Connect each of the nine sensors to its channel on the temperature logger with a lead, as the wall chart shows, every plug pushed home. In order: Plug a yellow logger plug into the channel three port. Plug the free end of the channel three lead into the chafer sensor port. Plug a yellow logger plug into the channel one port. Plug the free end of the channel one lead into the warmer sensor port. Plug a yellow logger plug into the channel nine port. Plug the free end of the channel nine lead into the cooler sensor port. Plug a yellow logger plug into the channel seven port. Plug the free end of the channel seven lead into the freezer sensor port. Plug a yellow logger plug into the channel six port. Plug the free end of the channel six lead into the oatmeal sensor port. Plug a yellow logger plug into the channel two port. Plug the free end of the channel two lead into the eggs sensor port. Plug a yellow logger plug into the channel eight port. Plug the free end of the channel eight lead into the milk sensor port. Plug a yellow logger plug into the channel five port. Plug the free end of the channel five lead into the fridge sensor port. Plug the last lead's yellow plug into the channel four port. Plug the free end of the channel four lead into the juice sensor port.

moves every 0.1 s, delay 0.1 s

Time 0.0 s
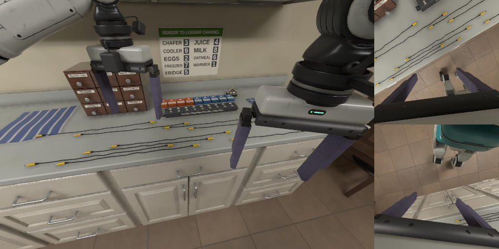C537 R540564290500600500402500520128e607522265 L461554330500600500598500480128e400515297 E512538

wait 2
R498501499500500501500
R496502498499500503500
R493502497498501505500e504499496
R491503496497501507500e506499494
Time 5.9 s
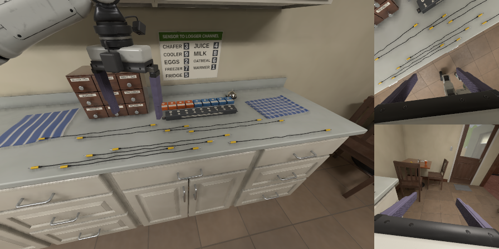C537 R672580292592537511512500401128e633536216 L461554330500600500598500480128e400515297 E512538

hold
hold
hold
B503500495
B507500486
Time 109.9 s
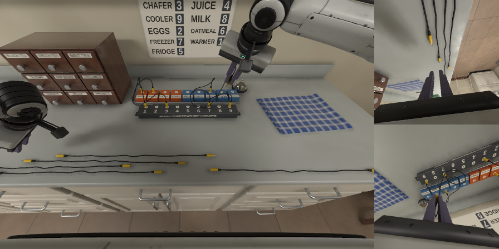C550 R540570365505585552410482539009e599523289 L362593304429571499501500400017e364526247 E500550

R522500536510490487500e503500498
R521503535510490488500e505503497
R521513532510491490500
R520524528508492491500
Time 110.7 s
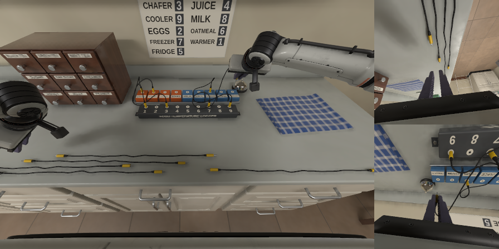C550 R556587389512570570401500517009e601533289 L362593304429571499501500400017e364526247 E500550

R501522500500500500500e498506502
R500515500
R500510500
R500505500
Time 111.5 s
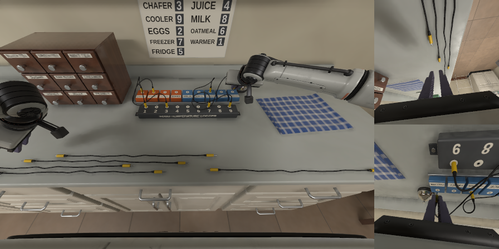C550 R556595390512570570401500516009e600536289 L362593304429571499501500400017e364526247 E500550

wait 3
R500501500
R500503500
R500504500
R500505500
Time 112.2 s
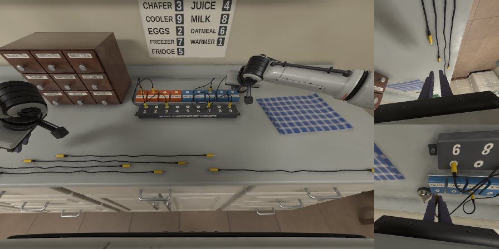C550 R556596390512570570401500517009e600537289 L362593304429571499501500400017e364526247 E500550

R500506500
R500506500
hold
hold
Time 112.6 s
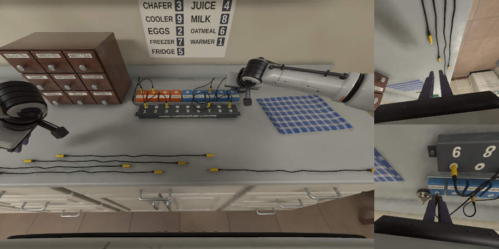C550 R556598390512570571401500517009e600538289 L362593304429571499501500400017e364526248 E500550

hold
R501507499
R500511499
R500514499
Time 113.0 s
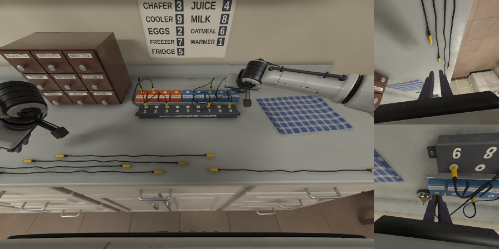C550 R556599390512569571401500517009e600538289 L362593304429571499501500400017e364526248 E500550

R500514499
R500514499
hold
hold
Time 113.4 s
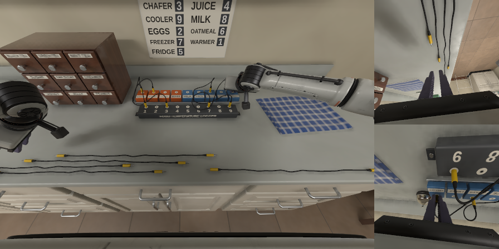C550 R556601390512568572401500517009e600540289 L362593304429571499501500400017e364526248 E500550

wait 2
R500506499497500500514
R500503499497500500508
R499502499
R499498499
R499492493
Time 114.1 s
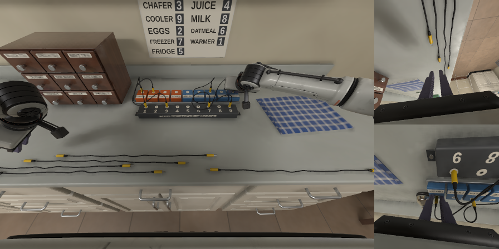C550 R556601389512570570401500517017e600539289 L362593304429571499501500400017e364526247 E500550

R499487487
R499480480e511488493
R497474475e514485491
R495469470499499499500e513484490
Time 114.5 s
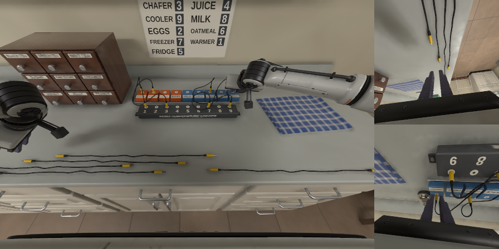C550 R555595383512570570401500517017e605535286 L362593304429571499501500400017e364526248 E500550

R494467467498498498500e513482489
R496468467494494495500
R500473468490491492500
R507478468488489490500
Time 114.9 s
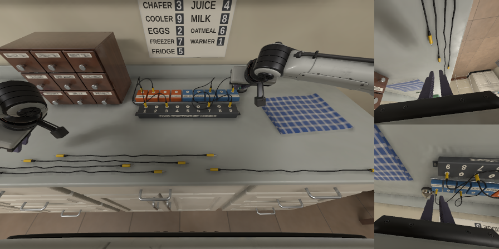C550 R554580369511573567401506510017e610526281 L362592304429571499501500400017e364526247 E500550

R515485468487488490500
R522494469487489490500
R526500471488489490500
R529505472488489490500e515496482
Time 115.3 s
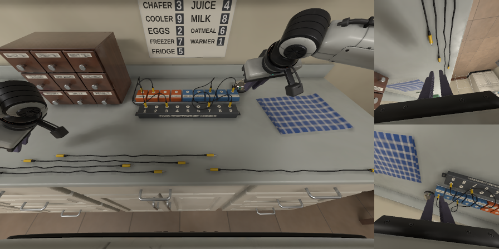C550 R562575353513583554403523488017e616522274 L362592304429571499501500400017e364526247 E500550

R531506473488489490500e514497482
R531508474487488490500e513500483
R532509475487489490500e512500483
R532508475488489490500
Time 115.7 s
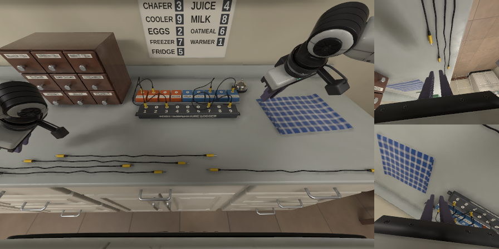C550 R574578343516589542410531469017e622522266 L362593304429571499501500400017e364527248 E500550

R532508476488489490500
R533507476488489490500
R533506476488489490500
R532506476489489490500
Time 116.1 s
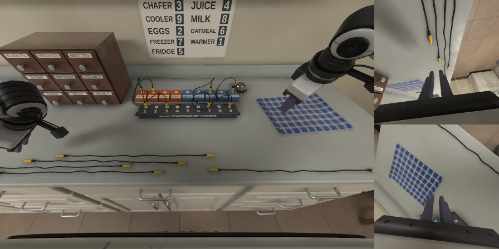C550 R590581331525593528425537445017e626524259 L362593304429571499501500400017e364526247 E500550

R532507475489489489500
R531507475488489489500
R530508475488489490500 L502500500
R531508475488489490500 L510503500
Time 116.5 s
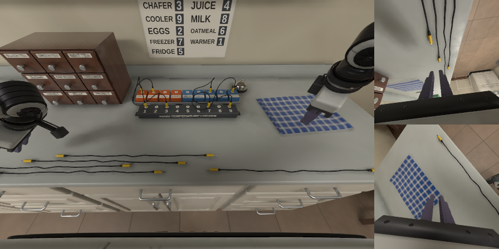C550 R604584320535592517442536427017e630526252 L362593304429571499501500400017e364526248 E500550

R531507475488489490500 L521506501
R531507476488489490500 L532509501
R531508476488489490500 L540511501
R531508476488489490500 L542511501
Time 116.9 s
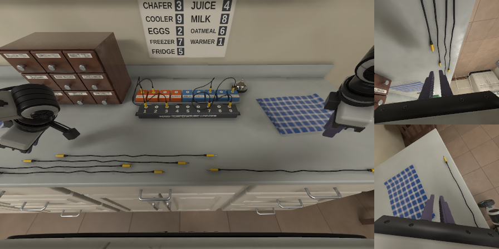C550 R618588309547588508461529413017e633529245 L375596304429570499501500400017e368525258 E500550

R532507476489489490500 L540510502
R532507477489489490500 L535509502e521497531
R532508477488489490500 L529508501
R531511478488489490500 L522506500
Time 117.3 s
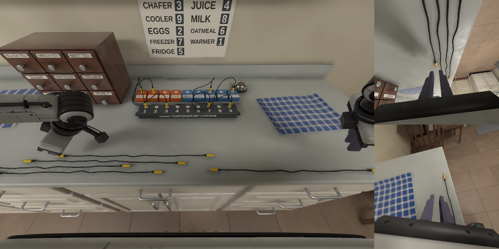C550 R630591300557582503478519404017e635533235 L389600304429570499501500400017e377524272 E500550

R529514480489489490500 L515505500
R523517484490490491500 L508503500
R518518489492491493500
R512517493495494495500
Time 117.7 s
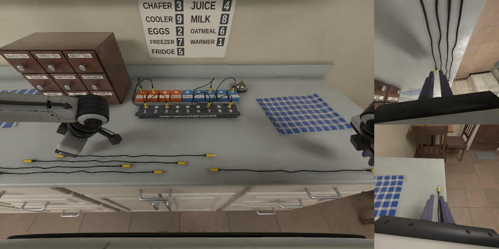C550 R643598291568573500497503400017e635536229 L395602304429570499501500400017e380525276 E500550

R507514497497497497500
R503508499
hold
R499500500500500500500
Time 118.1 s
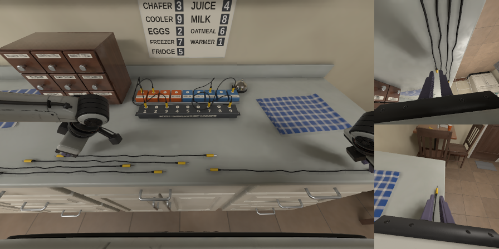C550 R645602291570571500500500400017e635536229 L395602304429571499501500400017e380525275 E500550

hold
L499500500
L493502500
L486505500
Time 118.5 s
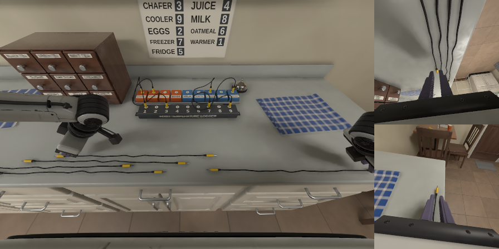C550 R645602291570571500500500400017e635536229 L394602304429571499501500400017e379525275 E500550

L480508500
L477510500500501500500
L480511500
L485512500
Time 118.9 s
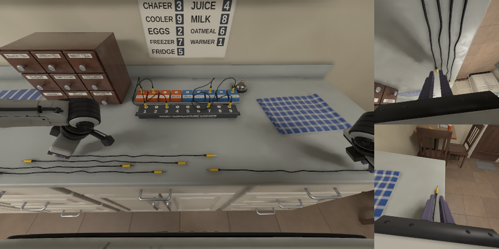C550 R645602291570571500500500400017e635536229 L385606305429571500500500400017e374527269 E500550

L491512501
L496510501
L499505500
hold
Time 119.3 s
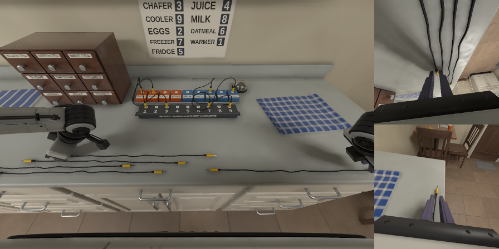C550 R645602291570571500500501400017e635536229 L382609305429570499501500400017e374529268 E500550

L500504500
L500504500500500500483
hold
hold
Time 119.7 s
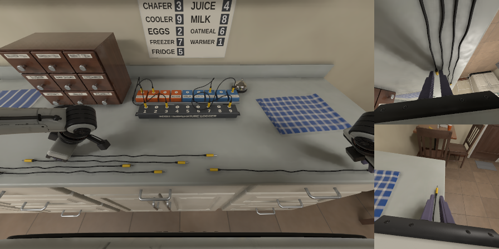C550 R645602291570571500500501400017e635536229 L382609305428570499501500400017e374529269 E500550

hold
hold
hold
hold
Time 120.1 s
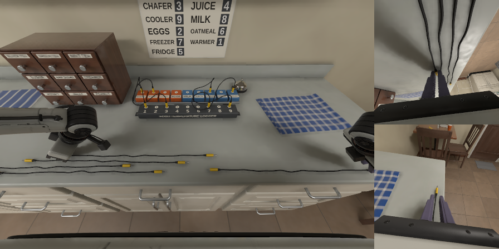C550 R645602291570571500500501400017e635536229 L382609305428570499501499400009e374529269 E500550

hold
L501493498501500498500
L503481496503499496500
L509469495505495495500e491486485
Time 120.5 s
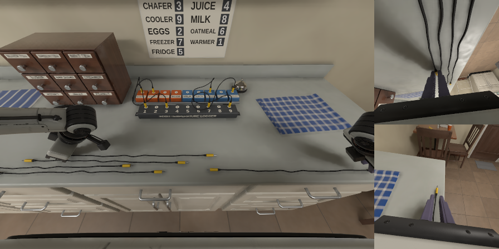C550 R645602291570571500500500400017e635536229 L383606303430572500501501400009e372527265 E500550

L518464495507493493500e497483490
L531467499508491491500e502485499
L542473504509490490500
L549481510509489489500e517482520
